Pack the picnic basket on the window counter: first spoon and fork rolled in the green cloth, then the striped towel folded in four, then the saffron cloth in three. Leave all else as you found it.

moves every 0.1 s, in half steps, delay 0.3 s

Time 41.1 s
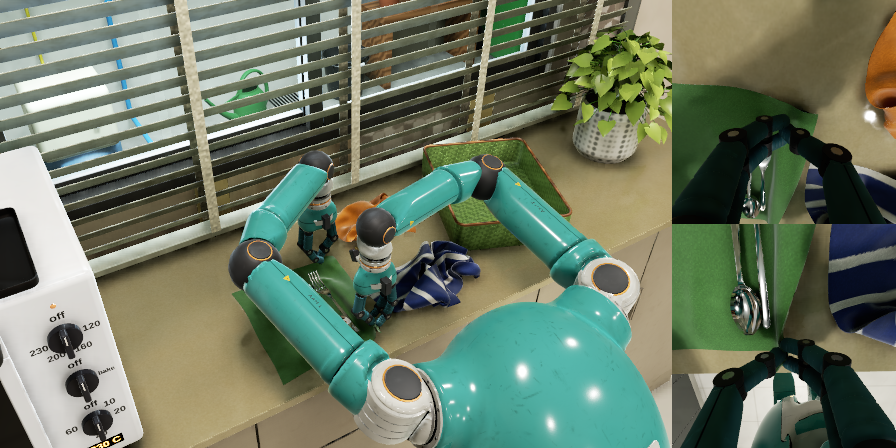C538 R518749493500600500584500554000t500493646i512505646m488505647e575697541 L489751544499600500584501554000t500503644i512498646m488497646e465695473

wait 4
Lt500502500
Li500497501m500498501
hold
Lt500502500
hold
Lt500505501i500493502m500494501
L503504500500502500500t500514501i500485502m500486501
L507506499500504500500t500521502i500478502m500479502
L510510500500506500500t500518501i500482501m500482501
L513510500500506500500i500489500
L513512500500506500500t500504500m500495500
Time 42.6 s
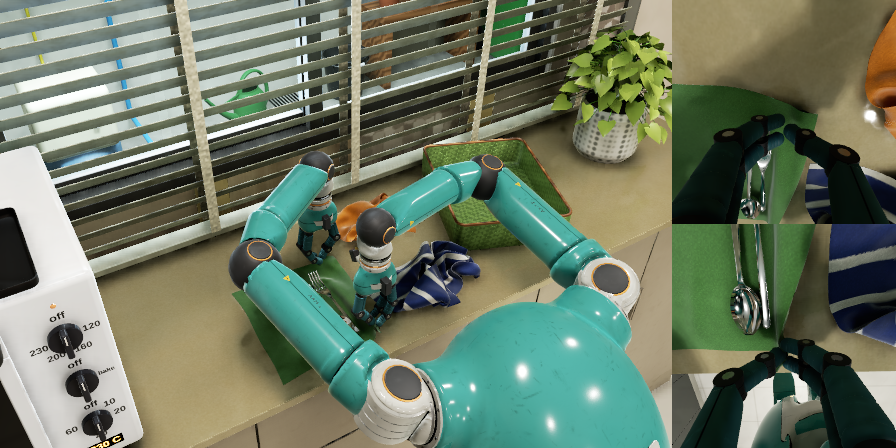C538 R518749493500600500584500554000t500493646i512505646m488505647e575697541 L490751544499600500585501553004t500511644i512490647m488490646e465695473

L513512500500508500500i500499499m500499499
L513512500500508500500t500499500
L510514500500506500500i500501500m500501500
L507516499500504500500
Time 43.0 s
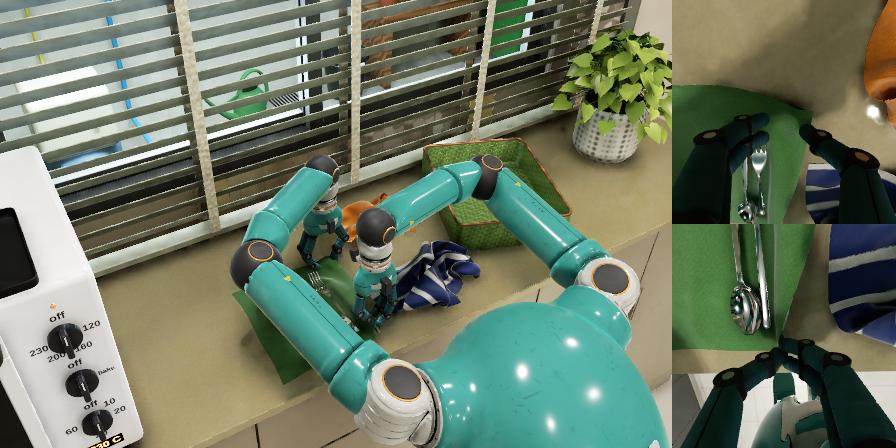C538 R518749493500600500584500554000t500493646i512505646m488505647e575697541 L492754543499600500587501549032t500526645i512476647m488476647e465696474

L504518499t500499500i500501500m500501500
L503520500
L503518500t500498501i500501500
L502512499i500501500m500501500
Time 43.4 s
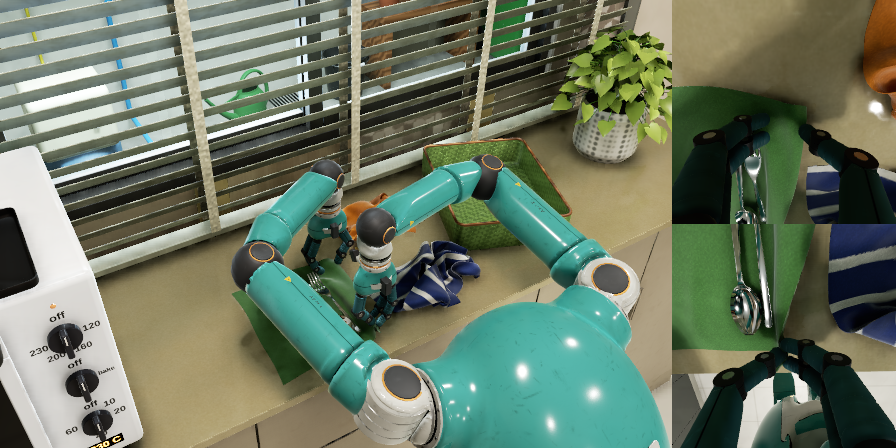C538 R518749493500600500584500554000t500493646i512505646m488505647e575697541 L495757543499600500589501545031t500525645i512477647m488477647e466698474

L500510500t500499500i500502500m500502500
Lt500495498i500505499m500505499
Lt500493498i500507499m500507499
Lt500495498i500504499m500504499
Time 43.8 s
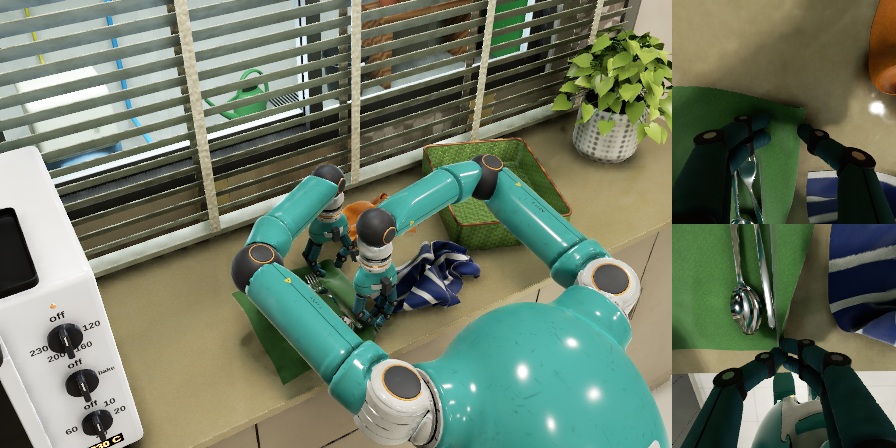C538 R518749493500600501584500554000t500493646i512505646m488505647e575697541 L495759543499600500589501545028t500523646i512477646m488478646e465699475

Lt500499500i500501500m500501500
Li500500501
Lt500502501i500499501m500499501
Lm500498501
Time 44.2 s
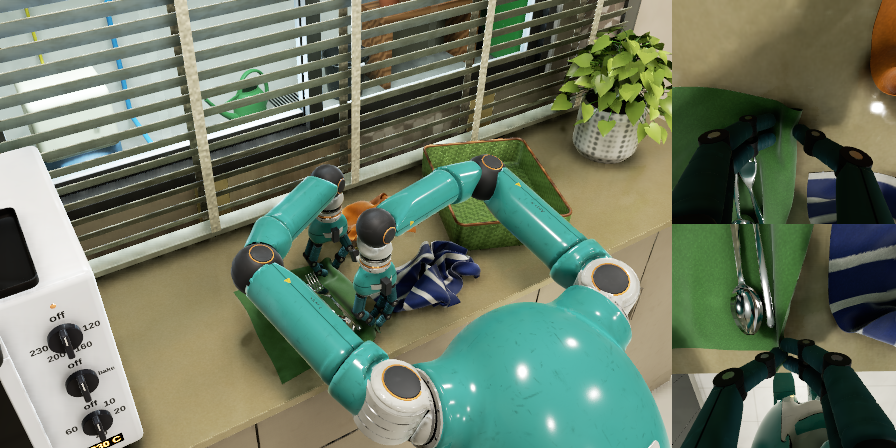C538 R518749493500600500584500554000t500493646i512505646m488505647e575697541 L495759543499600500589501545017t500518644i512483645m488484645e465699475

L502508499t500503501i500498501
Lm500498501
Lt500502501
L500508500t500499500i500501500m500501500
Lt500495499i500504500m500504500
Lt500492498i500506499m500506499
hold
Lt500494498i500505499m500505499
